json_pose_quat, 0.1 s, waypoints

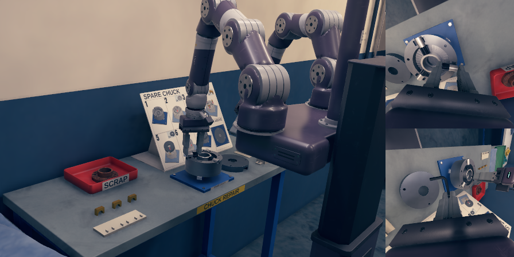R 388 -162 144, -2 71 -71, -1 71 71, 5. L 402 55 110, 0 0 -100, 48 88 0, 38. Base. Camera -486 1050 616, 64 -71 -30, -73 -68 7
{"right": {"position": [0.388, -0.162, 0.144], "rotation": [0.005, 0.010, -0.924, -0.382], "gripper": 0.005}, "left": {"position": [0.402, 0.055, 0.110], "rotation": [0.002, -0.247, -0.969, -0.002], "gripper": 0.038}, "base": [0.000, 0.000, 0.000]}

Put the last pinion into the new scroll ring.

{"right": {"rotation": [0.003, 0.010, -0.925, -0.380], "gripper": 0.000}, "left": {"position": [0.403, 0.055, 0.106], "gripper": 0.032}}
